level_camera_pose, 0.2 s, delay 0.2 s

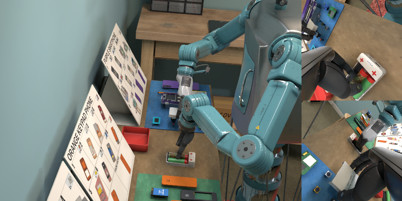R 173 891 1642, -14 99 1, -7 0 -100, 53, tips 15 12 124, 21 81 125, 4 81 125. L 157 935 1418, -29 91 -29, -9 -33 -94, 7, tips 14 -29 124, 16 -58 125, 6 -44 70. Base. Camera 961, 3 46 89, 100 -6 0
R543723661486599501493500400053t500500500i500500500m500500500 L539734604471591471491467406007t500500500i500500500m500500500 B500500500

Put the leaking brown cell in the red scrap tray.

R543723660486599501493500400039t504543487i500471493m501484496 L539731605472592472491469405000t501494499i500504499m500500499
